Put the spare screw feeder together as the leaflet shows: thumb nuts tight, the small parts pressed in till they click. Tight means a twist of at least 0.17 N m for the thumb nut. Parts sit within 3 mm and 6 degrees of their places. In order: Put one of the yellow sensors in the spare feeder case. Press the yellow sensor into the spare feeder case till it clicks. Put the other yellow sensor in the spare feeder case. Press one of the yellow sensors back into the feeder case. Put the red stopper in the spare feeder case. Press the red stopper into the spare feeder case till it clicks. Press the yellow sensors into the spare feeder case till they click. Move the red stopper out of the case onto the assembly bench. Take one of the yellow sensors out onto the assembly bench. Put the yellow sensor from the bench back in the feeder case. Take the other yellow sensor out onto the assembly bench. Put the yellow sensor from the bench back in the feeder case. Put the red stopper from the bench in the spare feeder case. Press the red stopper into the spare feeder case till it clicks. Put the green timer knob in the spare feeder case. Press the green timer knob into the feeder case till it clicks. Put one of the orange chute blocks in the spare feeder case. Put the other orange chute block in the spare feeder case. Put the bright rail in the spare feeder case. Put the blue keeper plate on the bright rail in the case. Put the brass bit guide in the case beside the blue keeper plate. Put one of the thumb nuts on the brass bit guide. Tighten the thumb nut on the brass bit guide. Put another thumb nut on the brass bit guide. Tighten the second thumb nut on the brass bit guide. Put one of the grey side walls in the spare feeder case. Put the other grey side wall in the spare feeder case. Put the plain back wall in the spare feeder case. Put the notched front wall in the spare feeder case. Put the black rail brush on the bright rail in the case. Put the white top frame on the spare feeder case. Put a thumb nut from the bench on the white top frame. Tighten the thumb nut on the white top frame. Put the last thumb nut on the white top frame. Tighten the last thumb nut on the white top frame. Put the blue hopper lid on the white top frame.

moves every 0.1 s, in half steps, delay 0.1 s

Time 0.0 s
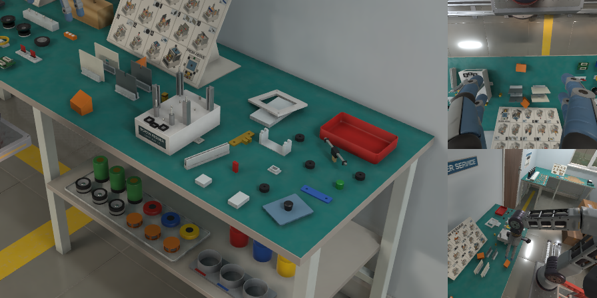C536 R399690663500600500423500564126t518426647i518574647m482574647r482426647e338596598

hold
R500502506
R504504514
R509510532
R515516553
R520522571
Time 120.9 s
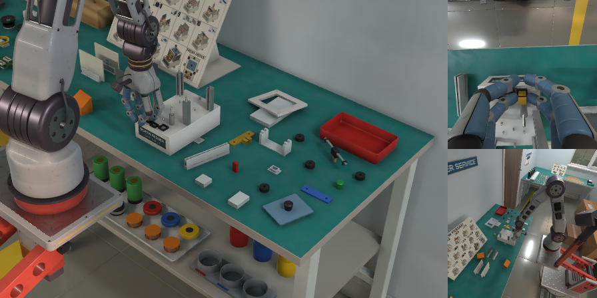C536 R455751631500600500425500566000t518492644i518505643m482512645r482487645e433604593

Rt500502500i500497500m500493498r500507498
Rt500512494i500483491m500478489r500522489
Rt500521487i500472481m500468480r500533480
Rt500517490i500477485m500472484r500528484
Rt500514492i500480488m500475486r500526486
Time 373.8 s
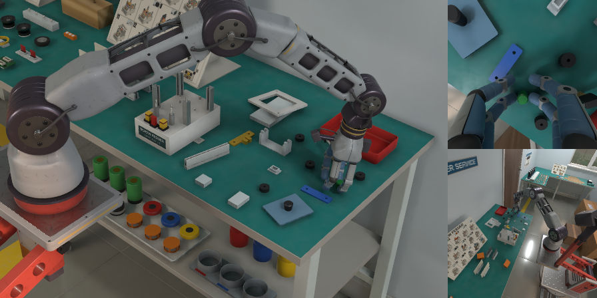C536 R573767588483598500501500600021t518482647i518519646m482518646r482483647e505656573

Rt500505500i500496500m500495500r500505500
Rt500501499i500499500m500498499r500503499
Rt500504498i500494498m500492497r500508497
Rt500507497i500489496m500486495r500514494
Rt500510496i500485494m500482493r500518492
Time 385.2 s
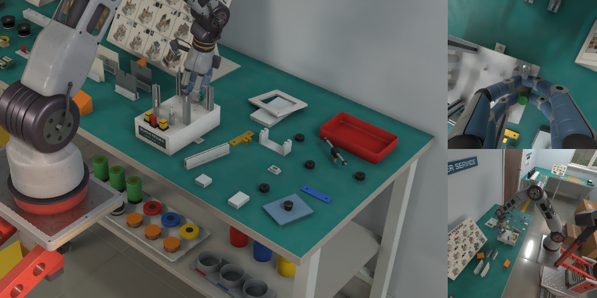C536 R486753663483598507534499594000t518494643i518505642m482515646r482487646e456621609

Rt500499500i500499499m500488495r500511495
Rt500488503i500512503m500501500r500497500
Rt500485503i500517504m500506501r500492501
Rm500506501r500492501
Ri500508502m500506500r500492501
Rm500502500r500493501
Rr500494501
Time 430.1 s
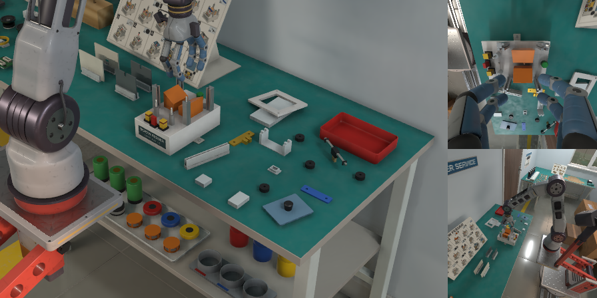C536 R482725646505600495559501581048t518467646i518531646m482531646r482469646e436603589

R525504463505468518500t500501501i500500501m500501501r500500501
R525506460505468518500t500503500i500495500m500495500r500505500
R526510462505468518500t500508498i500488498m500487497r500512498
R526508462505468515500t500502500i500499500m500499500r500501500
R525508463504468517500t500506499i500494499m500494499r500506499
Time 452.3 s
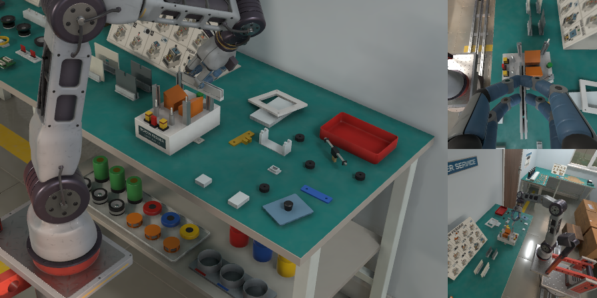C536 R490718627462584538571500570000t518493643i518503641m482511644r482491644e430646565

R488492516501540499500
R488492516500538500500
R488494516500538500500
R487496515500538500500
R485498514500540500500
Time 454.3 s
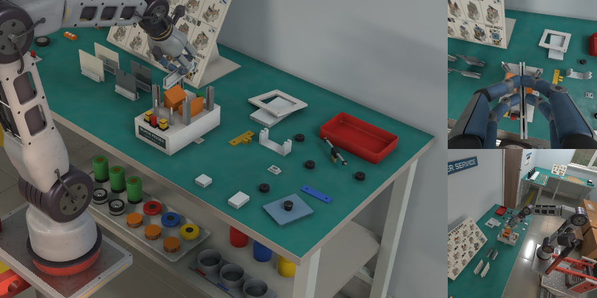C536 R478719643529584546584500446000t518493643i518503641m482511644r482491644e401646543

R488528513501528501500
R491550508500518500500
R492566503500508500500
R492566501
R494552500
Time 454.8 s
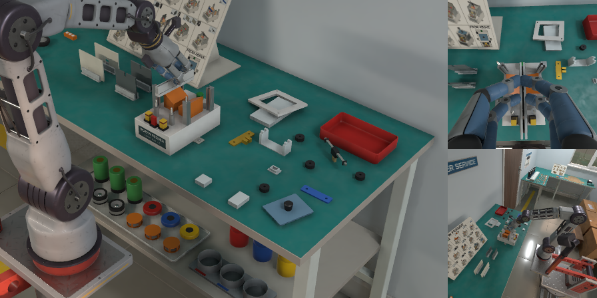C536 R476731645536584542576501435000t518493643i518503641m482511644r482491644e405645545

R497532500
R497514500
R499504499
hold
hold
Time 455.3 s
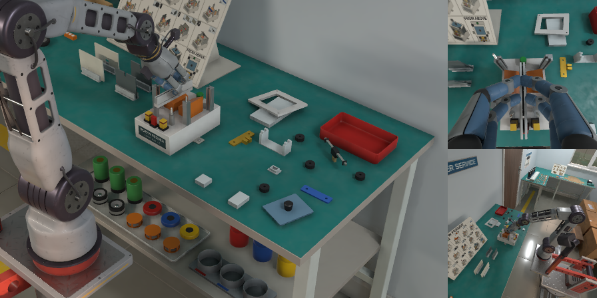C536 R475735645535584542576501435000t518493643i518503641m482511644r482491644e406645546

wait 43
R499502499
R499508499
R498514496501500499500
R498520496
R500528494503500497500
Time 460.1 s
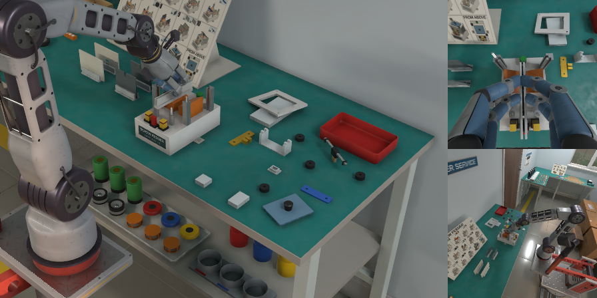C536 R475737645536583542576501435000t518493643i518503641m482511644r482491644e406645546

R501532496
R500530497
R499526499501500499500
R499520499
R500512500
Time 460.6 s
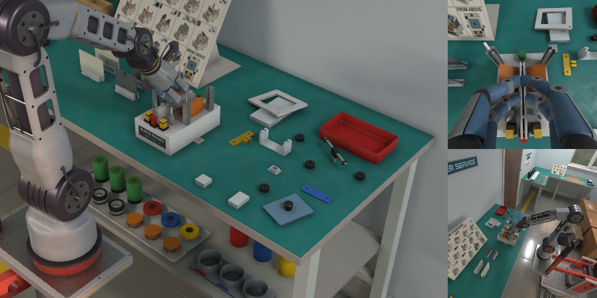C536 R475745644537582544576500435000t518493643i518503641m482511644r482491644e408645549

hold
hold
hold
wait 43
R500502500
R500504500
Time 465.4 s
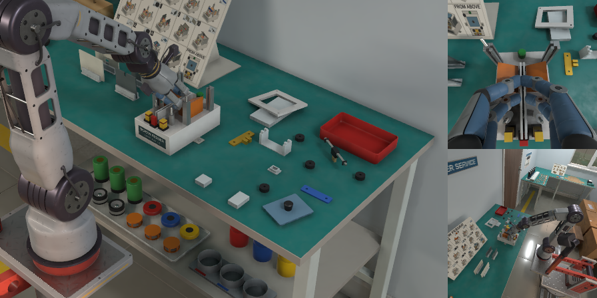C536 R475746644537582544576500435000t518493643i518503641m482511644r482491644e408645549

R499506499
R499506499
R500506500
R500506500
hold
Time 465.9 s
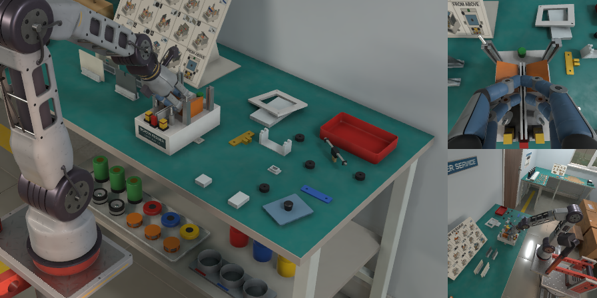C536 R475747644537582544576500435000t518493643i518503641m482511644r482491644e409645550

R500502500
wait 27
R500500500t500521487i500472480m500464476r500536475
Rt500515492i500480488m500472484r500528483
Rt500502499i500497499m500489496r500510496
Rt500493503i500511505m500503502r500496502
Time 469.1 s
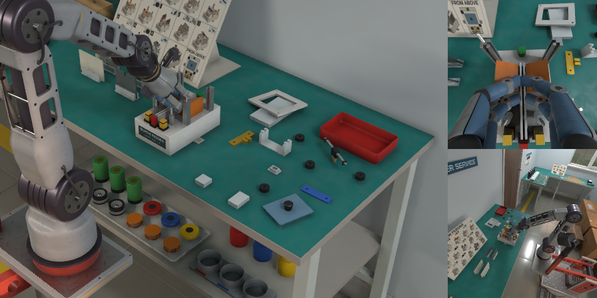C536 R475748644537582544576500435000t518493643i518503642m482511644r482490644e409645551

Rt500492504i500512505m500505503r500494503
R500500500t500494503m500505502r500494502
hold
Rm500501500r500499500
hold
R499498499m500499500
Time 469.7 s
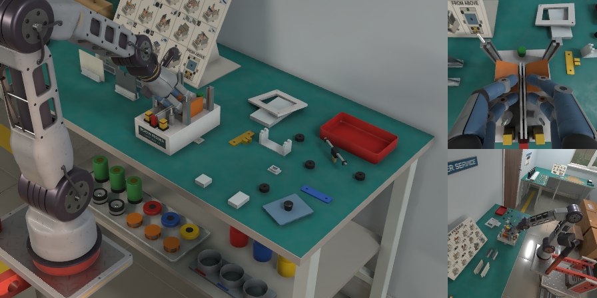C536 R475748644537582544576500435014t518485647i518515647m482516647r482484647e409645550

R497494497
R497488497
R499484499
R497480497
R497474495
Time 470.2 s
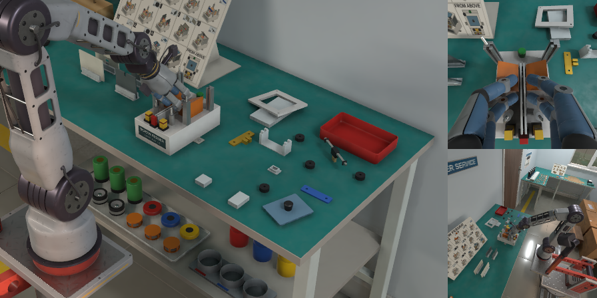C536 R474745644537582544576500435014t518485647i518515647m482515647r482484647e407645548

R495470493
R495470493
R496470496
R497476497
R497482497
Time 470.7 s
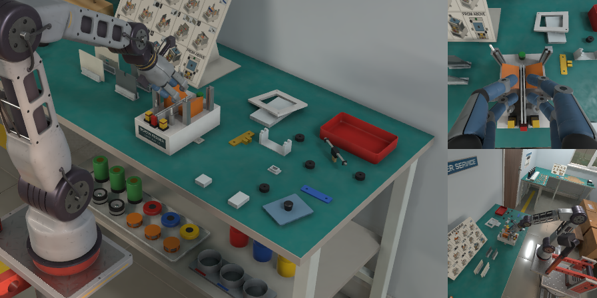C536 R473738642537582544576500435014t518485647i518515647m482515647r482484647e404646543

R499488499
hold
hold
hold
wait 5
R500490500
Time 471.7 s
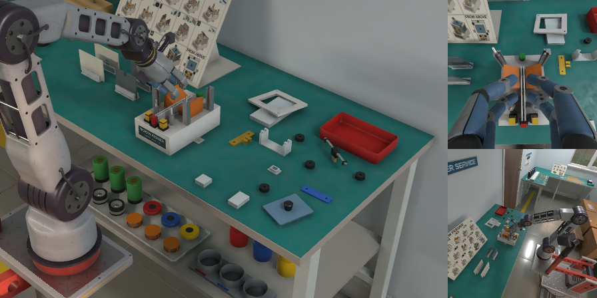C536 R473736642537582544576500435014t518485647i518515647m482515647r482484647e403646542

R499478499
R497458497
R500446494t500499500i500501500m500501500
R511444488496492502500
R523456483490484505500t500499500i500501500r500499500
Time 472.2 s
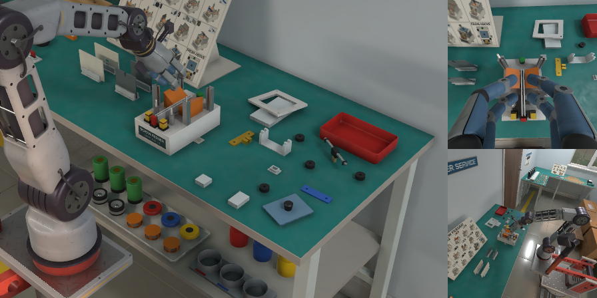C536 R473726641536582544577500436015t518484647i518515647m482516647r482484647e400647538

R537474477488474505500t500498500i500502500m500502500
R545490473486470506500t500499500m500501500
R548498470486468506500t500498500i500503500m500502500r500498500
R548498473485468505500t500499500i500501500m500501500
R548496473485466505500t500497500i500502500m500503500r500497500
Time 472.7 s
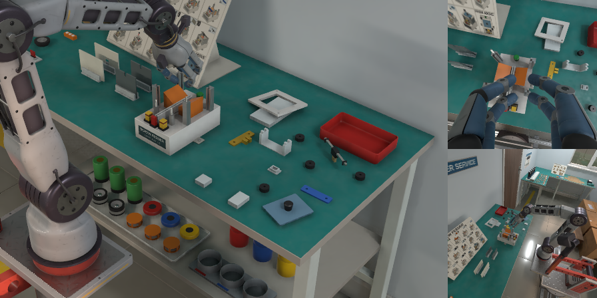C536 R483723634521589541590498457020t518482647i518518647m482518647r482482647e401646547

R548498473485466505500t500499500i500501500m500501500r500499500
R545498476486470506500t500498500i500503500m500503500r500498500
R537498482488476505500i500501500m500501500
R528498487490482505500t500498500i500502500m500502500r500498500
R518498492493488502500
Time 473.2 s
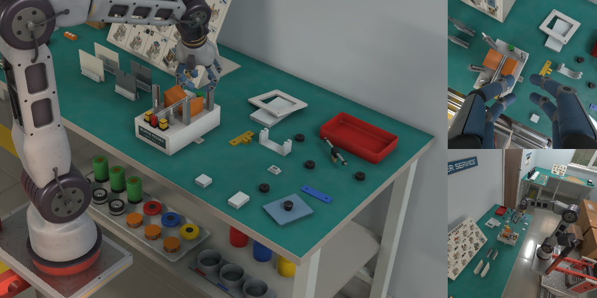C536 R493722628507594535598500480025t518480647i518520647m482520647r482480647e411644556

R508500497497494500500
hold
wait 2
Rt500498501i500503501m500503501r500497501
Rt500485504i500515504m500515504r500485504
Rt500468504i500534504m500534504r500466504
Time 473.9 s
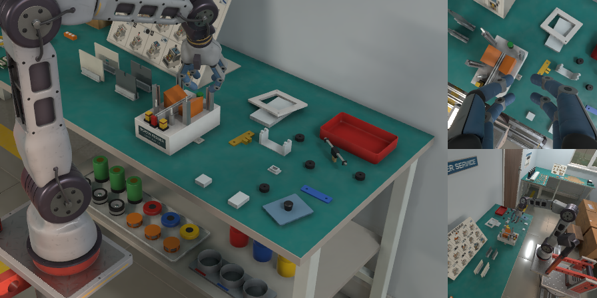C536 R494722628506594534598500482035t518475649i518525648m482525648r482475649e412644557

Rt500459500i500545499m500545499r500455499
Rt500465497i500538496m500538496r500462496
Rt500478496r500477495
Rt500488497
hold
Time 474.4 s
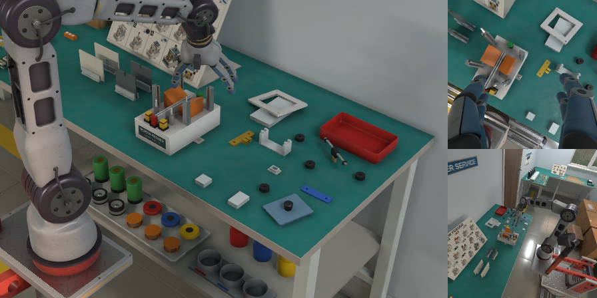C536 R494722628506594534598500482126t518427648i518573647m482573647r482427647e412644557

Rt500498499m500501499
R505500497500498500500t500502500i500500499m500499500r500501500
R512504495497496500500m500499500
R525508487496490499500t500504500i500497500m500497500r500503500
R538514478494482498500t500503501i500495502m500495502r500505502
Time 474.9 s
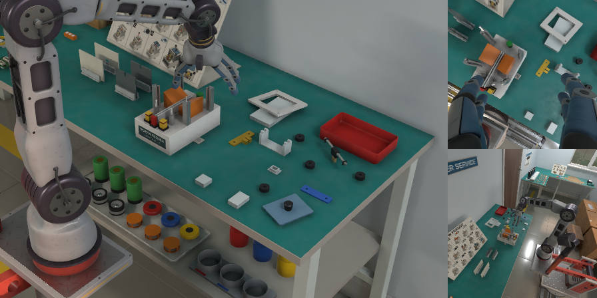C536 R496723627505594532599499485126t518428647i518572646m482572647r482428647e414644558

R550518467494474498500t500513503i500480505m500481505r500519505
R560524460491470498500t500501499i500498499m500499499r500501499
R565524456489468498500t500502498i500499498m500500497r500500497
R570524455487466497500t500502498i500501497m500502497r500498497
R571524456488466495500t500508499i500494498m500495498r500506498
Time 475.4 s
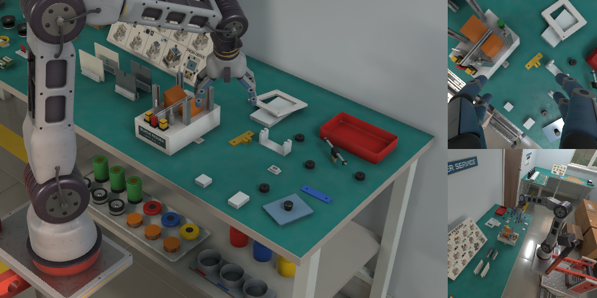C536 R510728617499597526599498511113t518435647i518564647m482565647r482435647e427645564

R570524455488466495500t500510500i500491500m500491500r500509500
R570522458490468496500t500510500i500490500m500490500r500510500
R570520458489468498500t500508500i500495500m500490500r500505500
R570520458489468498500t500506500i500494500m500490500r500506500
R568522456487466497500t500505500i500495500m500496500r500507500
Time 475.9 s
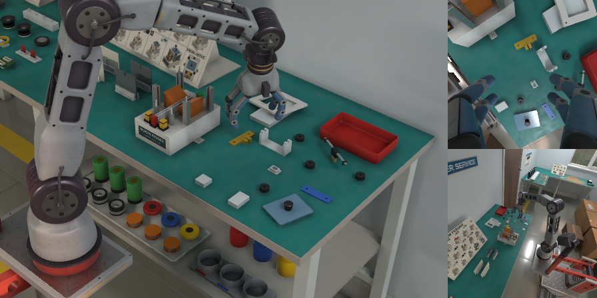C536 R528734605496599516592498539088t518449647i518552647m482550647r482447647e443649567

R568524456488466495500t500506500i500493500m500496500r500510500
R568524459488466495500t500507499i500491497m500496500r500511495
R570528458490468496500t500507496i500489492m500492495r500511490
R565532456491470495500t500507493i500491491m500490491r500505494
R565538454493474493500t500506491i500494491m500490487r500504493
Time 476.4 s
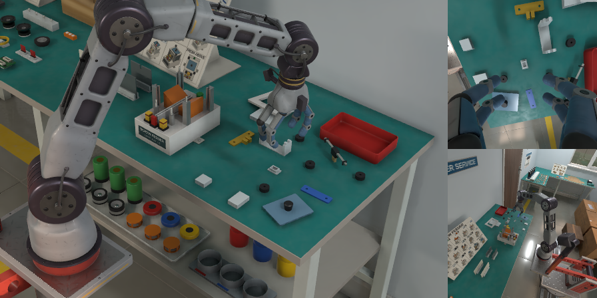C536 R545740594495600506577499564063t518459643i518538640m482540643r482462639e458655568

R565542454493476493500t500505493i500496493m500495492r500504493
R567550455493478493500t500506491i500494493m500496493r500508492
R558554458494478495500t500508494m500496496r500504495
R546556466497484495500t500508496i500496498m500495497r500504498
R534558477498492496500t500506498i500496499m500496498r500503499
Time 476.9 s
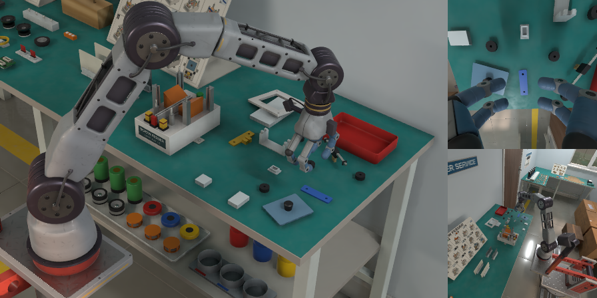C536 R559753583499600501564500577044t518471631i518530631m482531631r482469631e471662567

R520552486t500503499i500496500m500496499r500504500
R511540494t500498500m500496500
R503522497t500499500
Rt500501500r500501500
hold
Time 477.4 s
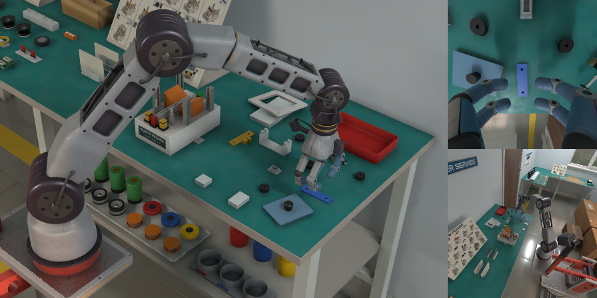C536 R562761581500600501563499578038t518472630i518526631m482526631r482473631e475665567

hold
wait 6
R515518492499498501500i500499500m500499500r500502500
R530536484t500501500i500497499m500497499r500503499
R530546484499498501500t500508497i500487495m500487495r500513495
R518536489t500502500i500497500m500498500r500502500
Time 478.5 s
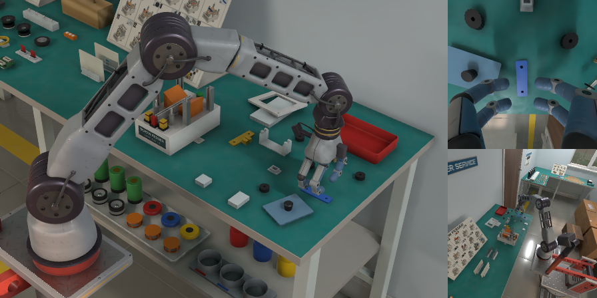C536 R566766579499600500562500578035t518474630i518525630m482524630r482476630e480668567

R507528495t500504499i500495498m500494498r500506498
R504520498t500499501i500504502m500505502r500496502
Rt500499501
R500506500i500504502m500504502r500496502
Ri500502501
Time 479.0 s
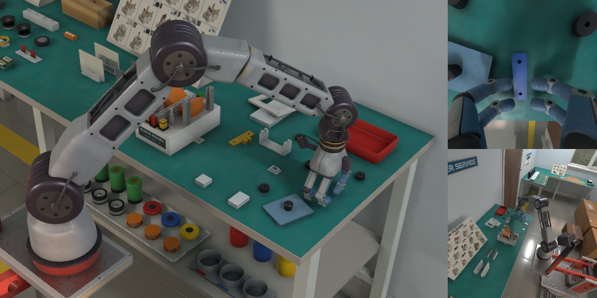C536 R567771578499600500562501579028t518477630i518522630m482522630r482478630e482670567

hold
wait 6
R499502501
R496506502
R496508504
R496506504
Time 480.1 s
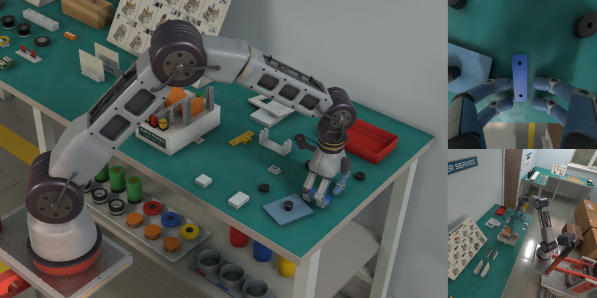C536 R567772578500600500562500579030t518477631i518523630m482523631r482477631e482670567

R499502507
R501500508
R504500511
R505500512
R506498511
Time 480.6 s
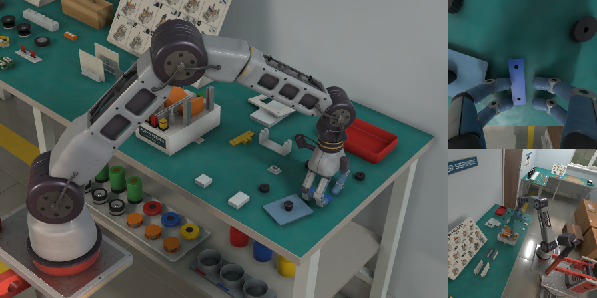C536 R567772580500600500562500578030t518477631i518523630m482523631r482477631e482670568

R503500508
R502500504
hold
hold
hold
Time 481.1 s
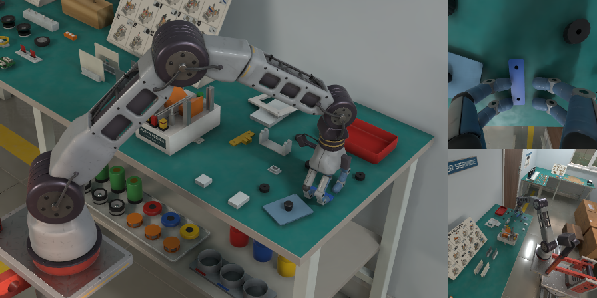C536 R568772582500600500562501579030t518477631i518523630m482523631r482477631e483671569

R497498500
R493498499
R489498501
R486500504
R486500506
R486500506
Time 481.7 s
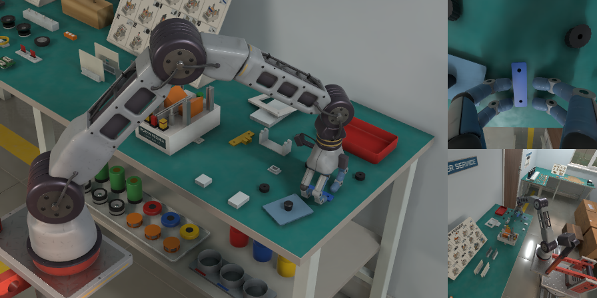C536 R565772582500600500562500579030t518477631i518523630m482523631r482477631e481669569

hold
hold
hold
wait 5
R500504500
R499506499500498500500
